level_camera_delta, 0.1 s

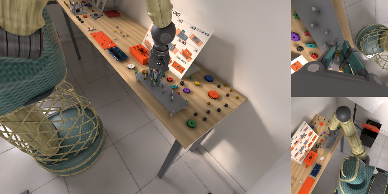R 79 465 510, -1 100 0, -100 -1 3, 14. Base. Camera 568, 5 75 66, 100 -7 0

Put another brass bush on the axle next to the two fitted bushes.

R499501500500500500486 B500500500
